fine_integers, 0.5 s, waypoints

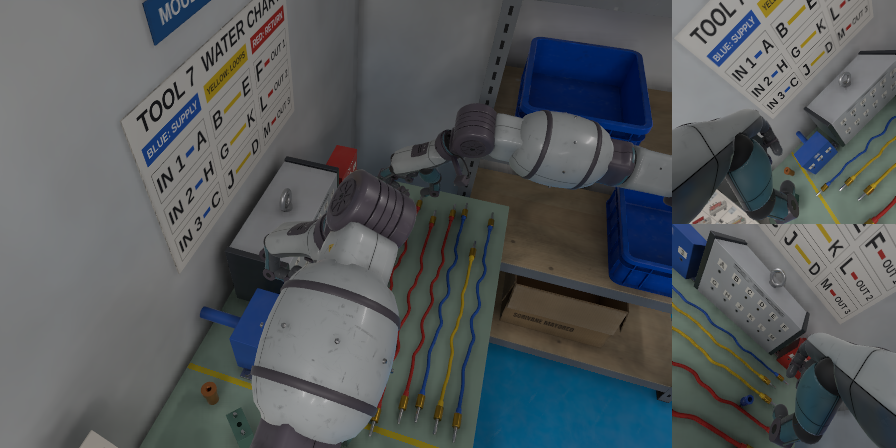R 724 -374 148, 8 -22 -97, 94 33 0, 30, tips 24 22 138, 25 91 136, 8 54 93. L 655 88 311, -3 12 -99, -99 -15 1, 28, tips 24 -22 138, 25 -87 135, 8 -55 93. Base. Camera 317 415 961, 43 -53 -73, -78 -62 0
72404,-37417,14751,16999,24078,-1979,3028,2363,2210,13776,2457,9116,13562,805,5440,9264,65525,8755,31098,-23306,19959,1557,2826,2360,-2212,13776,2503,-8698,13542,831,-5459,9301,0,0,0

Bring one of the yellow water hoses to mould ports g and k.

75843,-40031,9619,16906,23963,-2078,2364,2387,2727,13357,2421,8836,13528,808,5385,9335,64120,4399,15435,-23996,18109,2589,1405,2390,-3383,13337,2560,-8109,13516,829,-5457,9289,2,-5,2
